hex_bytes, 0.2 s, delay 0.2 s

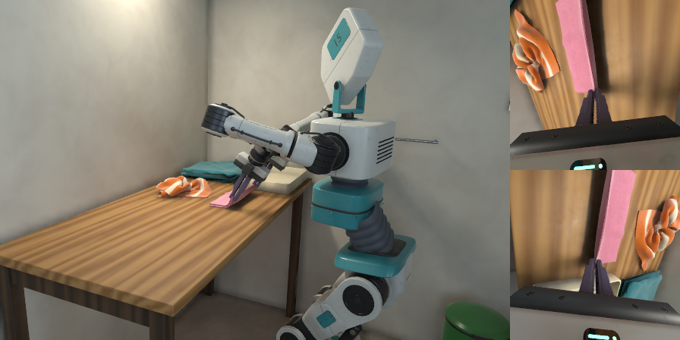R 23 438 1611, -45 87 18, -81 -49 32, 5. L -63 439 1411, -45 87 18, 81 49 -33, 6. Base. Camera 1290, 1 23 97, 100 -4 0

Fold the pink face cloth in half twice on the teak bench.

7FD77580E7697FF7FDFFF7FF88880C89C7F180AF0A800800800
